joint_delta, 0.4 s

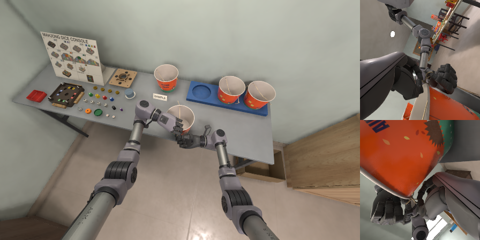R joints 20 -2 60 96 -90 69, 481 18 931, -12 71 70, 15 70 -69, 0, tips 14 42 109, 21 49 109, 5 44 64, -12 42 57, -28 39 52. L joints 39 -2 39 -111 108 39, 509 -8 946, 4 -73 -68, 70 51 -50, 0, tips 13 -42 109, 21 -49 110, 5 -44 67, -12 -41 59, -27 -39 54. Torso joints 501. Base. Head 0 62. Camera 224 0 1596, 47 0 -88, 0 -100 0

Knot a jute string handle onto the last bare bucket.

R505502490502499496500t502506497i500495497m500500500r500500501l500500500 L500500501500500500500t502495497i500504497m500500500r500500501l500500500 B500500500
